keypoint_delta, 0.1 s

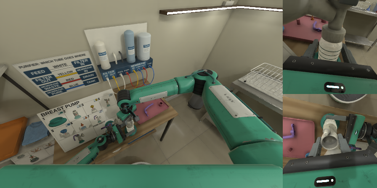R -80 556 291, 0 100 0, -65 0 -76, 44. L -75 662 292, 82 14 56, 57 0 -82, 63. Base. Camera 1496, 0 73 68, 100 0 0

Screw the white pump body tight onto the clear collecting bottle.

R500500500471500504529500496 L500500500 B500500500
